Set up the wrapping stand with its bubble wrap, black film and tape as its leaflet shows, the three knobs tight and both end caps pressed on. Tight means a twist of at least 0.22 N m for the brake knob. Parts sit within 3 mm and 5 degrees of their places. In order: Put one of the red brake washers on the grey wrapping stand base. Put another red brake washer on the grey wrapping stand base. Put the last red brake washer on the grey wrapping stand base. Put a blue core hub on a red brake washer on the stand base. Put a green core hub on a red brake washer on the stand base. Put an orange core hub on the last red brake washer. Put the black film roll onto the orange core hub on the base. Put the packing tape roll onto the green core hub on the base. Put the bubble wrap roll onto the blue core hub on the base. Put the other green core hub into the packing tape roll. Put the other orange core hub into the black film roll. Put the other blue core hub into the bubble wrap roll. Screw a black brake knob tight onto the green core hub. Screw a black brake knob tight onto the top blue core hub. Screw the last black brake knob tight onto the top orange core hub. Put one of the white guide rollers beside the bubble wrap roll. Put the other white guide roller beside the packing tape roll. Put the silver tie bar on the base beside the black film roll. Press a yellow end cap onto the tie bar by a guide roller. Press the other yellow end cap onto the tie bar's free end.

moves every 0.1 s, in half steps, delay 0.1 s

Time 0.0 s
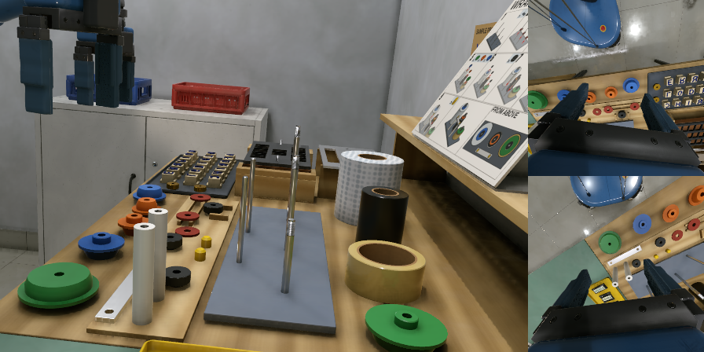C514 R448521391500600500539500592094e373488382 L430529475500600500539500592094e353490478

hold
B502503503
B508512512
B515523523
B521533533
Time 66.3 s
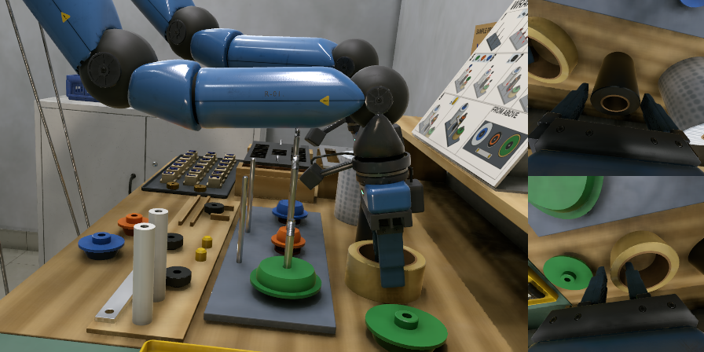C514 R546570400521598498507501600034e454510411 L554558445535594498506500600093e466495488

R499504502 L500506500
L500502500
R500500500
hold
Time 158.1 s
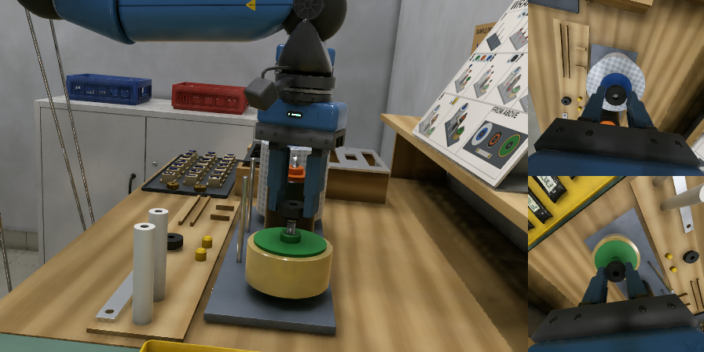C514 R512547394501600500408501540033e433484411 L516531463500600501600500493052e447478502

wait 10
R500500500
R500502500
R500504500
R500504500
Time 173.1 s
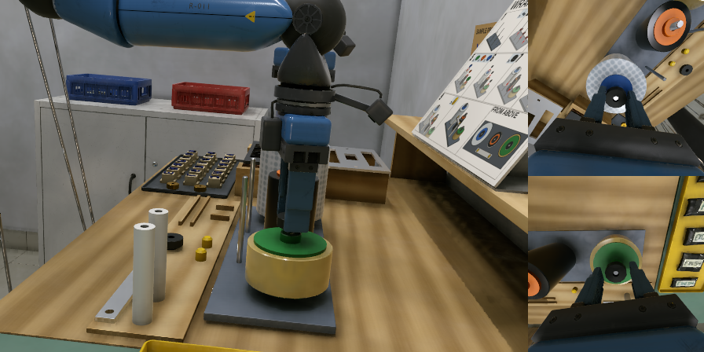C514 R512551394500600501511501401044e434484411 L516532463500600500410500456034e447479503

L500500500500500500490
L500500500500500500490
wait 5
R500500500500474500500 L500500500500526500500
R500500500500444500500 L500500500500556500500
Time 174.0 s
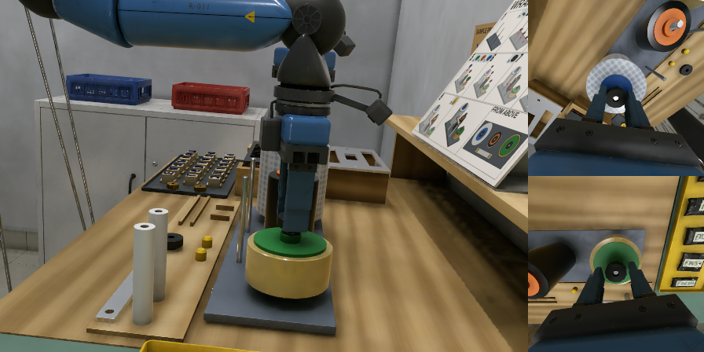C514 R512551394500600501519501402044e434484411 L516532463500600500407500463034e447479503

R500500500500422500500 L500500500500578500500
R500498500500406500500 L500500500500594500500
R500498500500398500500 L500500500500602500500
R500500500500398500500 L500498500500604500500
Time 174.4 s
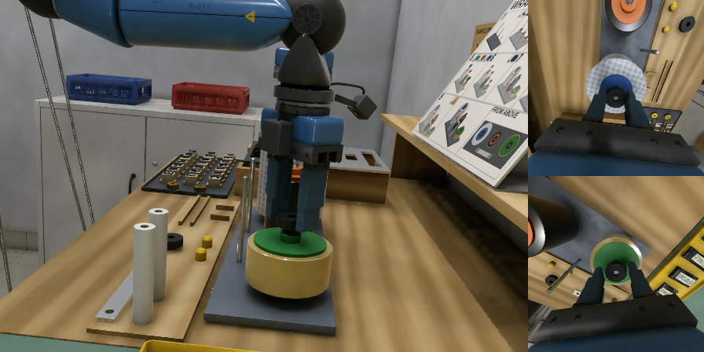C514 R512551394499600500577501436044e434484411 L516532463500600499405500531034e447479503

R500502500500398500500 L500498500500602500500
R500502500500396500500 L500500500500602500500
R500500500500398500500 L500500500500602500500
R500500500500398500500 L500500500500602500500
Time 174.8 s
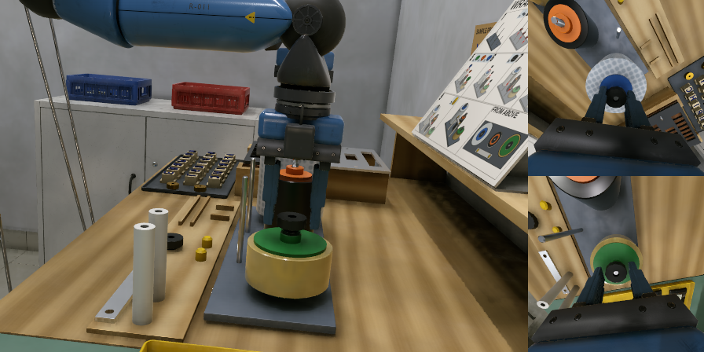C514 R512551394500600500599500510044e434484411 L516532463500600500455500589034e447479503

R500500500500398500500 L501500498500604500500
R500500500500398500500 L501498498500604500500
R501498498500398500500 L501498498500602500500
R501498498500398500500 L501498498500602500500
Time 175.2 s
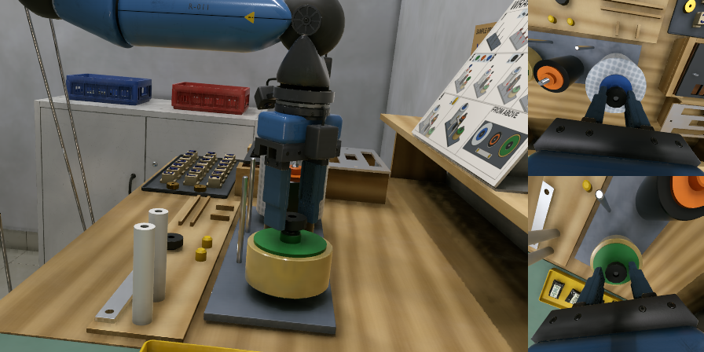C514 R512551394500600499563500578044e434484411 L516532464499600500532500595034e447479503

R500500500500396500500 L501498498500604500500
R500500500500398500500 L501498498498604499500
R500500500500398500500 L501498498498602499500
R500498500500398500500 L501498498500602500500
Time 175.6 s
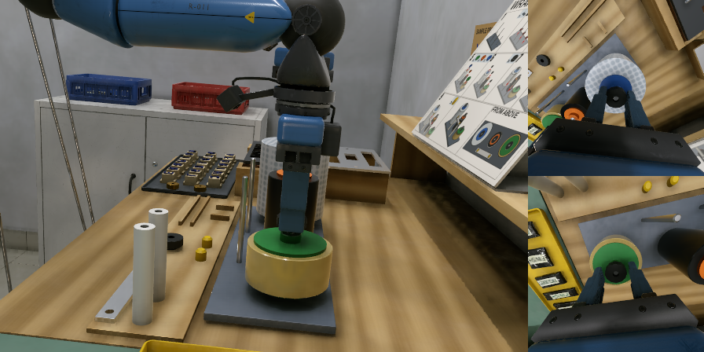C514 R512551394501600500488500599044e434484411 L516532464499600500590500544034e447479503

R500498500500398500500 L501498498500604500500
R498498499500398500500 L499498497500602500500
R498500499500398500500 L499498497500602500500
R500500500498396499500 L499498497500604500500
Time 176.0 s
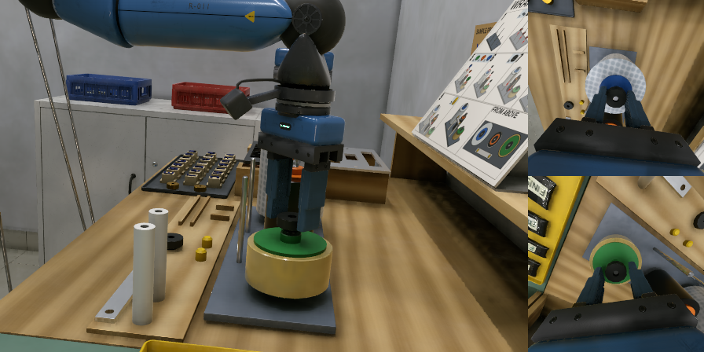C514 R512551394500600500421500561044e434484411 L516532464500600501594500466034e447479503

R500498500498396499500 L499498497499602502500
R498498499500398500500 L499498497499602502500
R498500499500398500500 L499498497500602500500
R500500500500400500500 L499498497500600500500
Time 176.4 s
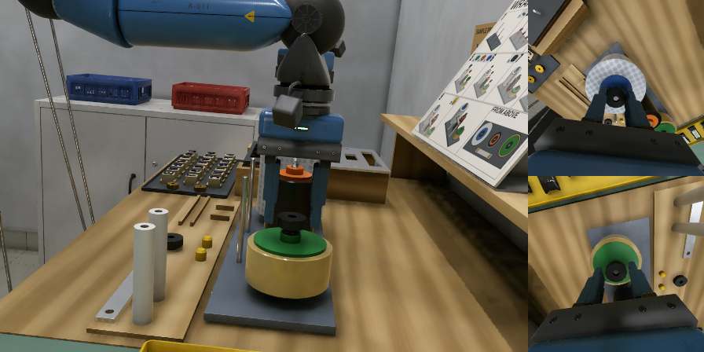C514 R512551394501600500401501486044e434484411 L516532464500600501542500409034e447479503

R500500500500416500500 L499498497500586500500
R500500500500436500500 L499498497500566500500
R500500500500464500500 L499500497500536500500
L498500499500512500500
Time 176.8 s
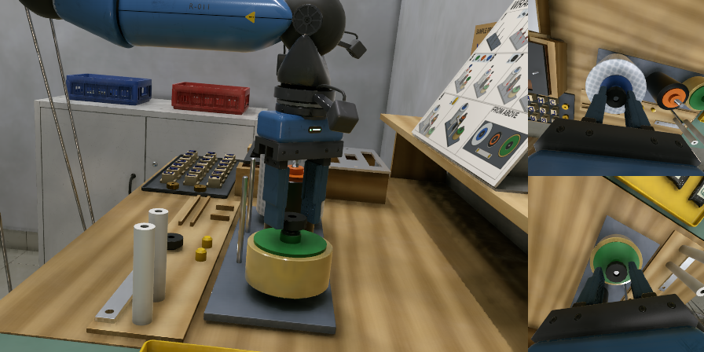C514 R512551394500600500419500441044e434484411 L516532464501600500494500400034e447479503

hold
hold
R498498499500500500460 L498500499500498500514
R498498499500500500460 L498500499500498500510
R498500499500500500460
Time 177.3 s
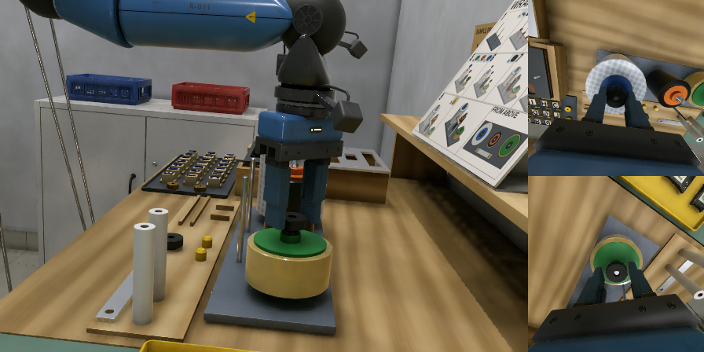C514 R512551394500600500419500441044e434484411 L516532464501600500493500400035e447479503

L498500499
R500500500500500500460
hold
hold
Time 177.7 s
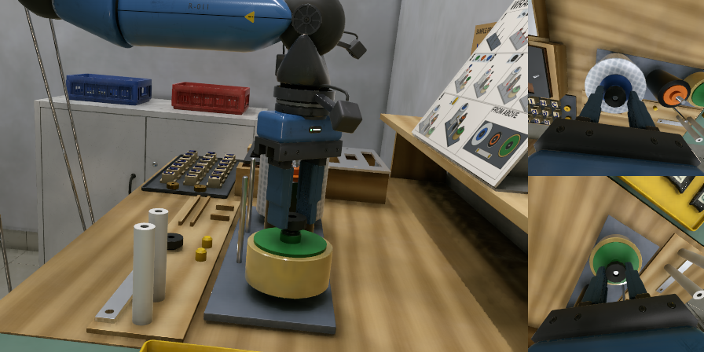C514 R512551394500600500419500441033e434484411 L516533463501600500493500400044e446479503

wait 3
R500498500500526500500 L500500500500474500500
R500498500500556500500 L500500500500444500500
R500498500500578500500 L499500502500422500500
R500498500500594500500 L499500502500406500500
